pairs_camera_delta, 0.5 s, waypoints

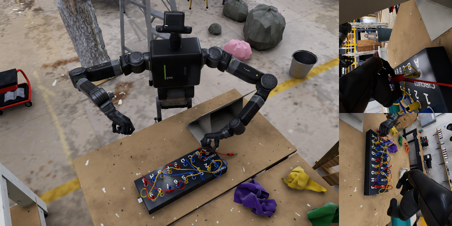R -231 109 1256, -6 90 43, 98 13 -14, 16, tips 17 25 106, 17 69 108, 6 43 74, -10 41 66, -22 39 60. L 209 211 1428, -37 92 14, 85 39 -35, 2, tips 19 -35 106, 18 -59 108, 6 -45 63, -10 -43 56, -22 -42 51. Base. Camera 1365, -3 -64 -77

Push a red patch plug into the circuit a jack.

R: position x=+0 y=+0 z=+0 grip=+1 thumb thumb_x=+0 thumb_y=+0 thumb_z=+0 index index_x=+0 index_y=+1 index_z=-1 middle middle_x=+0 middle_y=+0 middle_z=+0 ring ring_x=+0 ring_y=+0 ring_z=+0 little little_x=+0 little_y=+0 little_z=+0 | L: position x=+9 y=-5 z=+6 rotation rx=-0.1 ry=+0.1 rz=+0.0 grip=-2 thumb thumb_x=+1 thumb_y=-16 thumb_z=-10 index index_x=+3 index_y=+16 index_z=-10 middle middle_x=+0 middle_y=+1 middle_z=+0 ring ring_x=+0 ring_y=+0 ring_z=+0 little little_x=+0 little_y=+0 little_z=+0 | base forward=+0 left=+0 turn_left=+0.0
